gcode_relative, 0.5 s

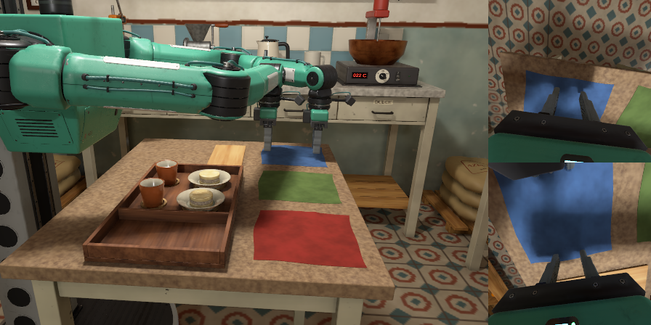R 555 209 32, 0 0 -100, -4 -100 0, 41. L 701 202 31, 0 0 -100, -5 -100 0, 40. Base. Camera 549 -914 373, -6 94 -34, 100 6 1

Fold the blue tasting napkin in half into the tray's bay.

T1 G91 G1 X2.6 Y1.8 Z-13.0 A0.0 B0.0 C0.0 S40.6
T2 G91 G1 X2.6 Y0.9 Z-13.9
